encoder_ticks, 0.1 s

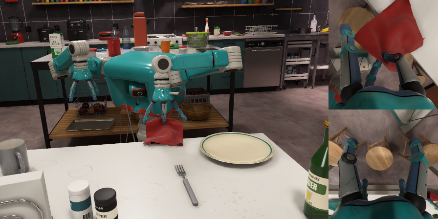R joints 104 22 -49 85 91 -115 -4, 447 9 102, 0 0 -100, 0 100 0, 126, tips 0 -73 123, 72 0 123, 0 72 123, -72 0 123. L joints 102 108 -79 124 -80 88 84, 401 438 55, 11 11 -99, 69 70 16, 0, tips 0 6 123, 83 0 119, 0 -6 122, -75 0 122. Torso joints 186. Camera 1182 1079 426, -74 -60 -31, -62 78 -3
3234,2295,1490,3019,3082,743,2001,126,0,-73,123,72,0,123,0,72,123,-72,0,123,3204,3274,1149,3459,1141,3045,3006,0,0,6,123,83,0,119,0,-6,122,-75,0,122,186

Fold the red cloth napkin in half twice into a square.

3234,2295,1490,3020,3082,744,2001,126,0,-73,123,72,0,123,0,72,123,-72,0,123,3210,3283,1159,3461,1198,3064,2991,0,0,-26,94,85,0,117,0,34,78,-76,0,122,186
